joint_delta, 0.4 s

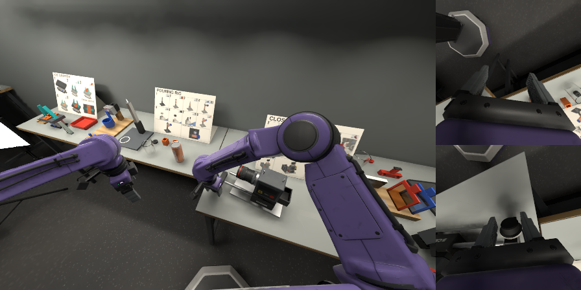R joints 117 -8 41 92 -45 -58 122, 458 1 907, 8 -15 -99, 50 86 -9, 50. L joints 136 73 43 124 -51 -98 15, 410 301 1040, 0 0 -100, 87 50 -1, 82. Torso joints 818. Base. Camera 131 -3 1536, 70 -3 -71, -4 -100 0

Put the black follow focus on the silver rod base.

R516506513505522481495504 L500501500500500500500500 B500500500
